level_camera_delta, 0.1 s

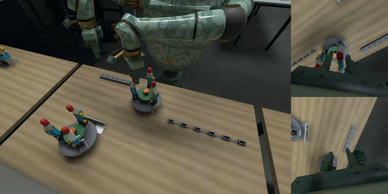R -231 363 553, 0 100 0, -17 0 99, 40. L -55 411 431, -1 100 0, -42 0 91, 40. Base. Camera 615, -1 79 62, 100 2 0

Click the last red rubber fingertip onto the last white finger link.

R500500500 L506479499500500500500
